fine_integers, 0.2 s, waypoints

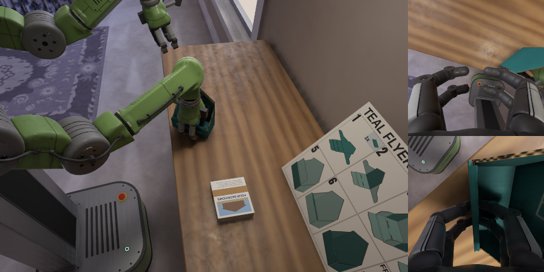R 496 27 762, 5 6 -100, 67 74 8, 3, tips 18 -9 143, 18 9 142, -18 10 142, -18 -9 143. L 470 250 953, 21 1 -98, 15 -99 2, 23, tips 19 19 130, 18 -19 130, -18 -19 131, -18 19 130. Base. Camera 369 -500 1406, 19 60 -78, 96 -28 1
49641,2739,76208,11143,29088,1165,272,1827,-934,14274,1842,938,14197,-1842,971,14238,-1842,-879,14325,47005,24980,95346,31073,2421,3295,2251,1854,1930,13032,1842,-1921,13041,-1842,-1936,13069,-1842,1910,13027,0,0,0

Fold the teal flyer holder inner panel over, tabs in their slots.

50365,1927,76296,13268,28185,1097,0,1830,1159,12990,1842,-1915,12471,-1842,-2163,12236,-1842,2542,11926,47003,24987,95346,31072,2422,3294,2264,1854,1951,13087,1842,-1900,13104,-1842,-1949,12992,-1842,1935,12957,-1,-2,0
